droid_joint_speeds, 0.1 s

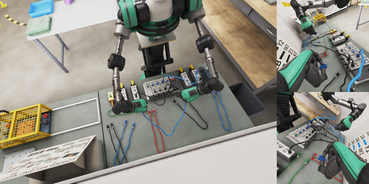R joints 58 29 -23 52 74 -110 -83, 529 -279 202, -12 -2 -99, -9 100 0, 3, tips 18 34 107, 19 57 108, 6 45 63, -10 43 56, -22 42 51. L joints 62 4 -35 51 72 -95 -50, 528 2 202, -29 -2 -96, -8 100 0, 3, tips 17 -33 107, 19 -57 108, 7 -45 63, -10 -43 56, -22 -41 51. Torso joints 360. Base. Camera 832 -292 992, -46 3 -89, 25 96 -9

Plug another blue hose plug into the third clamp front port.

[0.00, -0.09, 0.07, -0.17, -0.15, 0.00, -0.11, 1.00, 0.000, 0.000, 0.000, 0.000, 0.000, 0.000, 0.000, 0.000, 0.000, 0.000, 0.000, 0.000, 0.000, 0.000, 0.000, -0.04, -0.08, 0.14, -0.15, -0.15, -0.02, -0.12, 1.00, 0.000, 0.000, 0.000, 0.000, 0.000, 0.000, 0.000, 0.000, 0.000, 0.000, 0.000, 0.000, 0.000, 0.000, 0.000, 0.095, 0.000, 0.000, 0.00]
